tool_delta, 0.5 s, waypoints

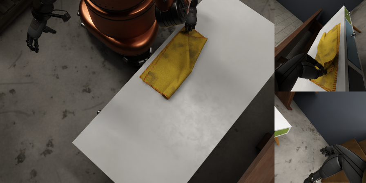R -384 964 477, 0 100 0, -66 0 -75, 81, tips 13 -10 103, 18 89 104, 3 90 105, -11 90 102. L 193 1201 638, 2 97 -22, -8 23 97, 0, tips 13 -35 105, 13 -46 106, 5 -38 53, -8 -36 47. Camera 1678, -3 96 27, 100 3 0

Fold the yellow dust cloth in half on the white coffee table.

R500500500 L499488489498500503500t502477489i505524488m500501501r500500500
